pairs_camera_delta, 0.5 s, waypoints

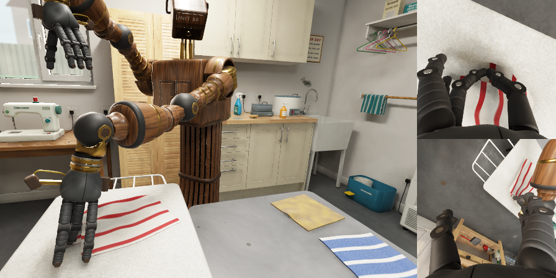R -402 -211 595, -3 97 24, 88 14 -45, 126, tips 0 -75 145, 23 74 147, 0 74 147, -23 74 147. L -296 208 458, -21 98 -1, -58 -12 80, 0, tips 0 7 144, 23 -78 145, 0 -4 146, -23 -77 145. Camera 1220, 3 -97 -24

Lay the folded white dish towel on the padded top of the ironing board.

R: position x=+0 y=+1 z=-1 | L: position x=+1 y=+4 z=-3 rotation rx=-0.5 ry=-0.5 rz=-0.2 thumb thumb_x=+0 thumb_y=-14 thumb_z=-7 index index_x=+0 index_y=+0 index_z=+0 middle middle_x=+0 middle_y=+23 middle_z=-14 ring ring_x=+0 ring_y=+0 ring_z=+0
